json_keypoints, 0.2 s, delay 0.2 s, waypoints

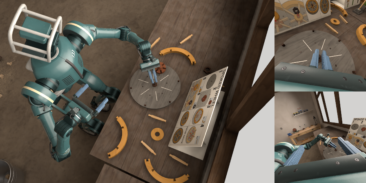R 390 -126 1144, 22 97 -7, 97 -22 -9, 110. L 546 161 867, 51 -59 -63, -77 -64 -1, 11. Base. Camera 856 -411 2081, -28 35 -90, 91 41 -12
{"right": {"points": [364.1, -243.1, 1152.6, 327.0, -111.8, 1149.9, 453.3, -140.7, 1138.6]}, "left": {"points": [484.9, 232.0, 941.7, 533.8, 150.9, 866.4, 557.5, 170.8, 866.7]}, "base": [0.0, 0.0, 0.000]}

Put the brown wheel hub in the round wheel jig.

{"right": {"points": [364.1, -243.0, 1152.6, 327.0, -111.6, 1149.9, 453.3, -140.6, 1138.5]}, "left": {"points": [483.9, 245.3, 943.4, 521.8, 154.8, 868.0, 567.7, 193.5, 868.6]}, "base": [-0.3, -0.3, 0.000]}
